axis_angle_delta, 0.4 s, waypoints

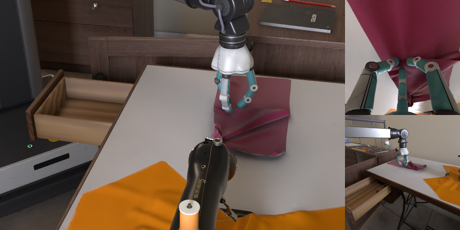R 1032 215 777, 7 1 -100, 100 0 7, 21, tips 0 -18 147, 16 10 147, -17 9 147. Camera 1883 -502 1458, -71 46 -54, 54 84 0

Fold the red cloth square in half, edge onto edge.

position: 0.0 0.0 0.0; rotation: 0.00 -1.00 -0.07 0.2; gripper: 1.3; thumb: 0.0 0.3 0.0; index: -0.4 -0.3 0.0; middle: 0.5 -0.3 0.0
